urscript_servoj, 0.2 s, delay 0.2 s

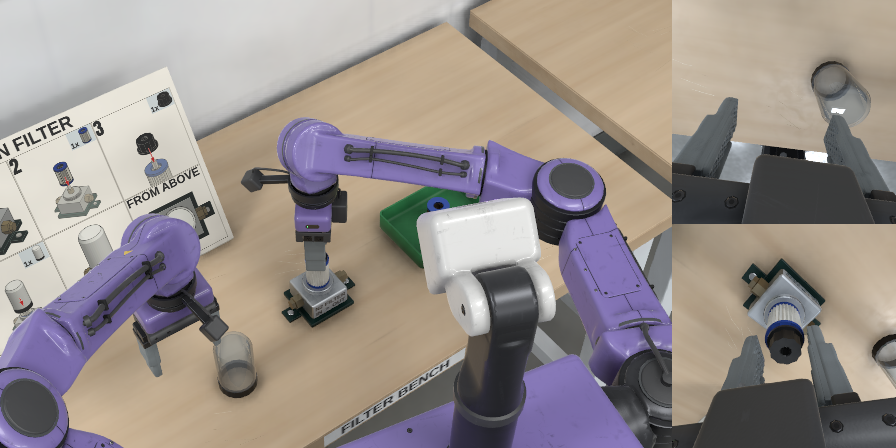R joints 96 16 91 75 -46 -116 -147, 553 -29 119, 0 0 -100, -90 43 0, 40. L joints 150 39 34 114 -29 -81 78, 450 208 143, 0 0 -100, 18 -98 0, 78. Torso joints 653. Base. Camera -369 321 1300, 61 -25 -75, -40 -92 -2
servoj([1.6785, 0.2824, 1.5923, 1.3027, -0.8098, -2.0214, -2.5651]) # right
rq_move(146) # right
servoj([2.6153, 0.6831, 0.5993, 1.9907, -0.5075, -1.4070, 1.3631]) # left
rq_move(43) # left
set_torso([0.653])
set_base([0.000, 0.000, 0.0000])

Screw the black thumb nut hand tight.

servoj([1.6769, 0.2820, 1.5943, 1.3017, -0.8106, -2.0220, -2.5833]) # right
rq_move(254) # right
set_base([0.000, 0.000, -0.0001])
